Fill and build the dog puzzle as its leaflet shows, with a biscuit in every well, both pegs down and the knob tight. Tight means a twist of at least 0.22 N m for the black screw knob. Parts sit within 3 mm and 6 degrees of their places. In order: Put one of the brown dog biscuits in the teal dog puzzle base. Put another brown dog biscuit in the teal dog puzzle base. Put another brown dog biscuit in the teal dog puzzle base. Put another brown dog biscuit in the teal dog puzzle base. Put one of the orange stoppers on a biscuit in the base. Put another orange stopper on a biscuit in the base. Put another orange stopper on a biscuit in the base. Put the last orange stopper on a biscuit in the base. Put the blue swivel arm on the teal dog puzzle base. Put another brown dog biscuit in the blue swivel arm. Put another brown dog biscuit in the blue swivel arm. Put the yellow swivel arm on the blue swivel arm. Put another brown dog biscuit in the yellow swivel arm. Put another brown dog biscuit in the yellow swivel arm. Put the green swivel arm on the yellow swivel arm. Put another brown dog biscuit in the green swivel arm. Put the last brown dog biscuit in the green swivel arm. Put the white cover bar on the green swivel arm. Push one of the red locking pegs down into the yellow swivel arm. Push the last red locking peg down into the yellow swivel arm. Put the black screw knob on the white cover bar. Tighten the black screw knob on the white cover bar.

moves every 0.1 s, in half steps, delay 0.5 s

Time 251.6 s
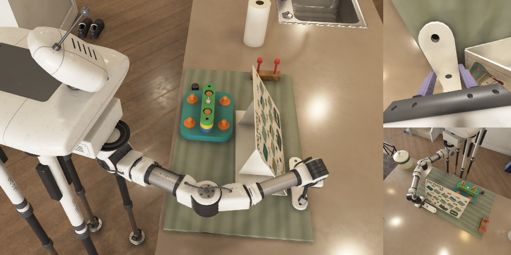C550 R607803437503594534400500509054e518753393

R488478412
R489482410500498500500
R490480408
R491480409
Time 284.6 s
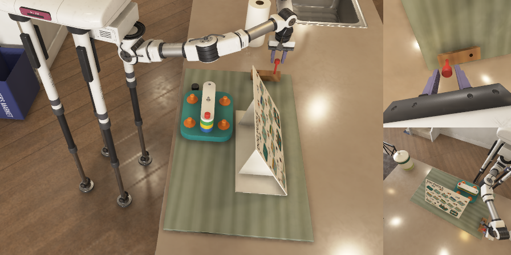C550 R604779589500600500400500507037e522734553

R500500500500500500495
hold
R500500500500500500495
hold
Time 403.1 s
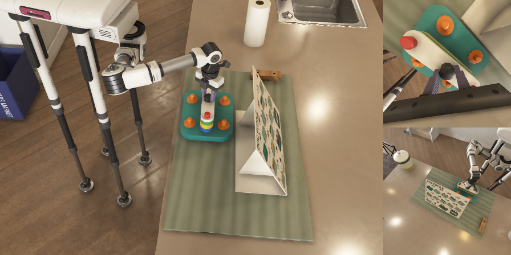C550 R523776524499600498577499436038e438727498

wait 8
R500500500500492500500
R500500500500470500500
R500500500499448502500
R500500500499440502500
R500500500500438500500
R500500500500438500500
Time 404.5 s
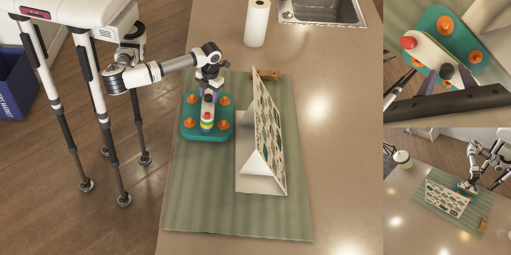C550 R523776524500600498577499437054e438727498

R500500500499440502500
R500500500499440502500
R500500500499440502500
R500500500499440502500
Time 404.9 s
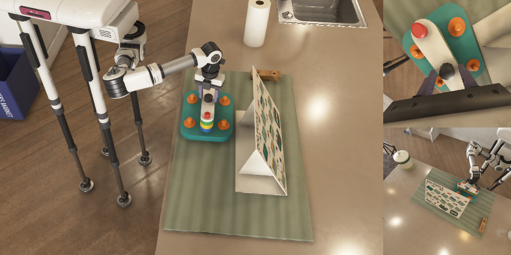C550 R523776524500600498595500470054e439730497

R500500500499438502500
R500500500500438500500
R500500500500440500500
R500502500499440502500
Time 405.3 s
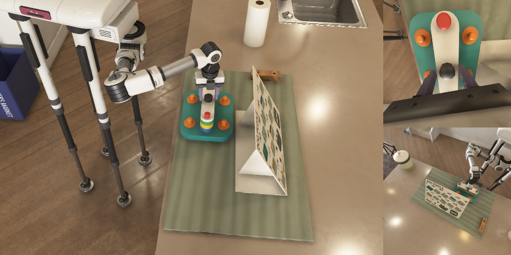C550 R523776524500600497599500516054e440734495

R500502500499440502500
R500500500500440500500
R500498500500438500500
R502500501499438502500
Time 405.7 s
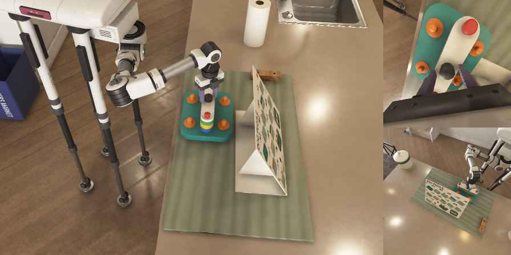C550 R523776524501600497581501559054e441738494

R502502501499440502500
R500500500499440502500
R498500499499440502500
R500500500500440500500
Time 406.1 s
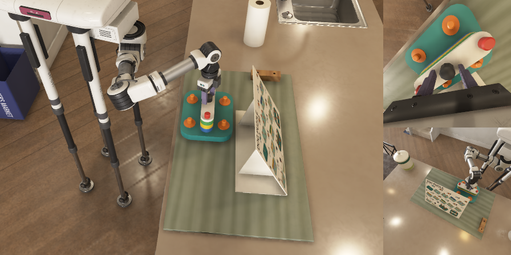C550 R523776524501600497546502589054e442742494

R500500500500438500500
R500500500499438502500
R500500500499440502500
R502500501499440502500
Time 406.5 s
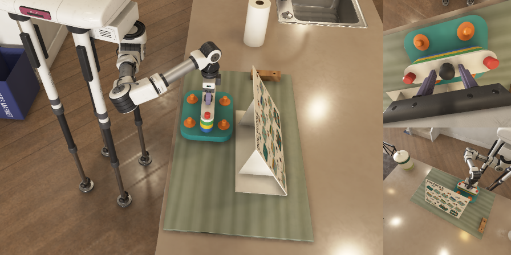C550 R523776524501600497501503600054e443745493

R500500500499440502500
R500500500500446500500
R500500500500470500500
hold
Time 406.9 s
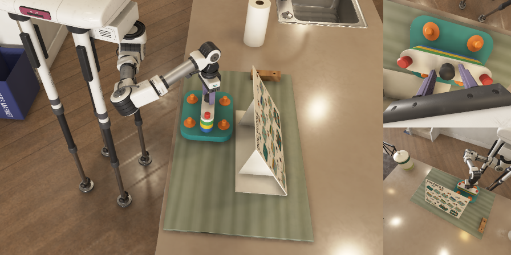C550 R523776524502600497456503590054e444749493

hold
R500500500500500500500
hold
hold
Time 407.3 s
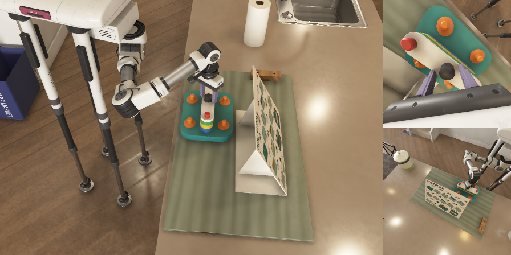C550 R523776525502600498424503565054e445752493

hold
R501500498500500500496
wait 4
R500500500500500500496
hold
R500500500500500500496
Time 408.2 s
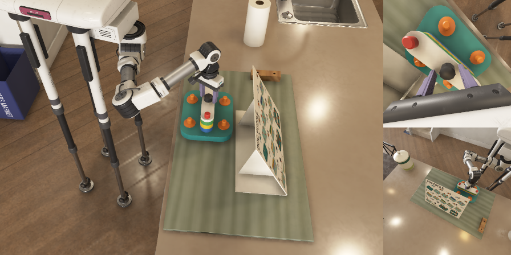C550 R523776524502600498423503564054e445752493

hold
R500500500500500500496
hold
R500500500500500500496
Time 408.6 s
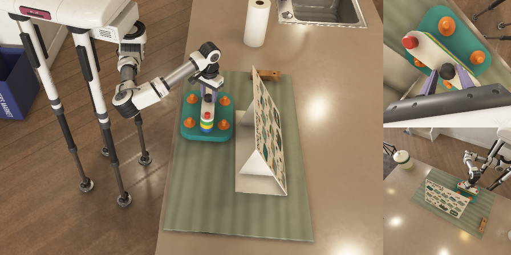C550 R523776524502600498423503564046e445752493

hold
R502500501500500500496
hold
hold
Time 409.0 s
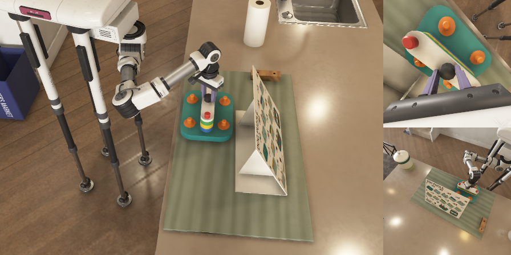C550 R523776524502600498423503564038e445752493

R500500500
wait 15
R500500500500510500500
R500500500501540498500
R500500500501568498500
R500500500501578498500
R500500500501578498500
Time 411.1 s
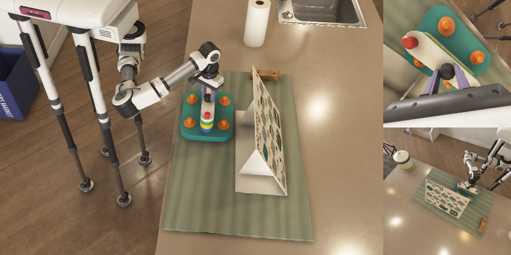C550 R523776525502600498423503564035e445752493

R500500500501578498500
R500500500501578498500
R500500500501578498500
R500500500501580498500
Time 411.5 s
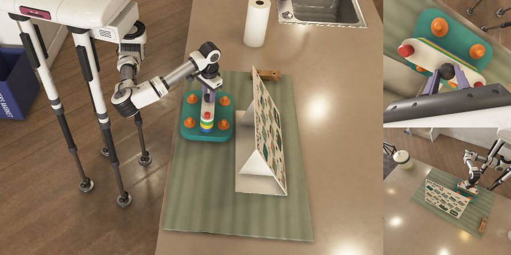C550 R523776524502600498443503582035e444750493

R500500500501580498500
R500500500501580498500
R500500500501580498500
R500500500500480500500
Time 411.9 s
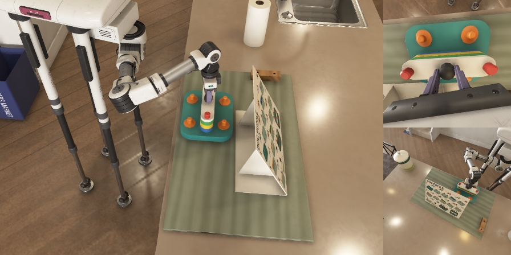C550 R523776524502600497499503600035e442745493

hold
hold
hold
hold
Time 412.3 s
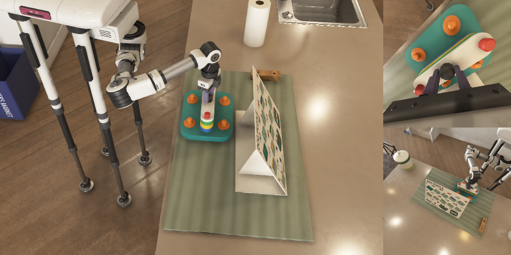C550 R523776524501600497555502583036e441739494

R500500500500500500519
hold
hold
hold
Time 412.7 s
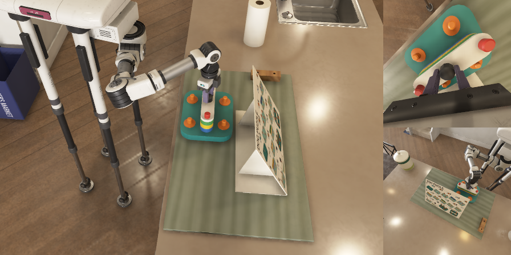C550 R523776524502600498549501587035e441740494

hold
hold
hold
hold
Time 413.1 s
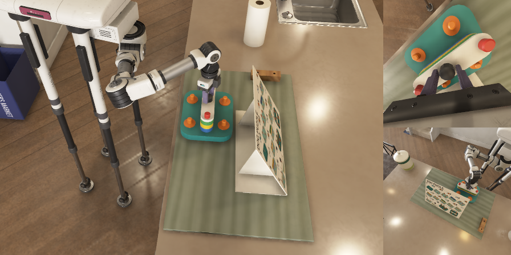C550 R523776524502600498549501587049e441740494

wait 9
R500500500500492500500
R500500500500470500500
R500500500499448502500
R502500501499440502500
R502500501500440500500
R501500498500438500500
R500500500499438502500
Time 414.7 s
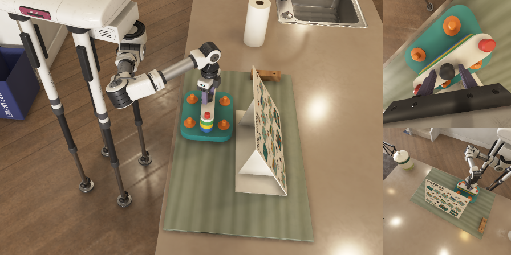C550 R523776524501600498546502589054e441740494

R500500500499440502500
R500500500499440502500
R500500500500446500500
R500500500500470500500
